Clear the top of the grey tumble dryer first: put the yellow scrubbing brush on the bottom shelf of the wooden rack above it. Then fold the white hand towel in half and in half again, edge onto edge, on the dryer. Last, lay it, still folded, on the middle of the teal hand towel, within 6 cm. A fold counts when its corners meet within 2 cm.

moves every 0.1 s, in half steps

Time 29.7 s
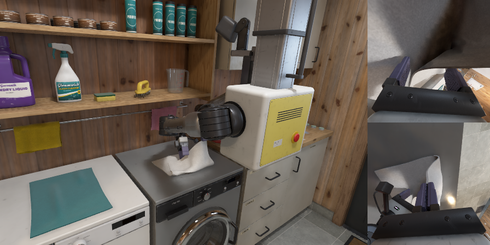C517 R538622551512597481554478419003e605546582 L509648547517575436519433428076e487583502

L500500500
hold
hold
hold
hold
hold
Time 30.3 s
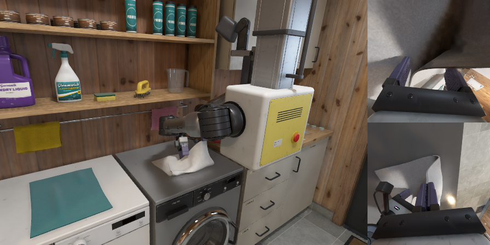C517 R538622551512597481554478419003e605546582 L508648547517575436519433428076e487583502

hold
hold
L500502487500502500497
L504502474500502500494
L503504465
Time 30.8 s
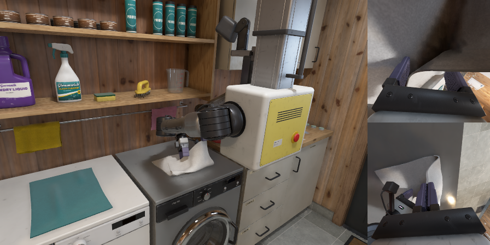C517 R538622551512597481554478419003e605546582 L509648543516575435519433428076e484584500

L500506466500498500484
L485508477e474498484
L469508491498500499485
L461506500
L461506502500500500492
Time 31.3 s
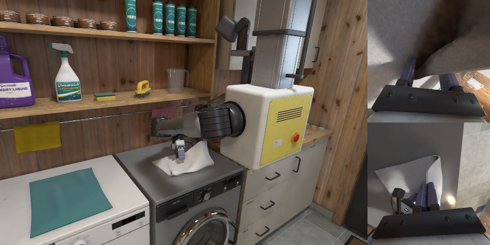C517 R538622552512597481554478419003e605546582 L503650539517574435519433428047e478584496

L461506502
L459506502500500500492
L459506502
L461506502500500500496
L469506503
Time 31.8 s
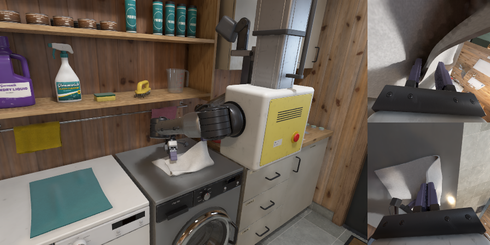C517 R538622551512597481554478419003e605546582 L492652539517574435519433428032e477584495

L478504502
L489502500
hold
hold
L500500500
hold
L500500500500500500469
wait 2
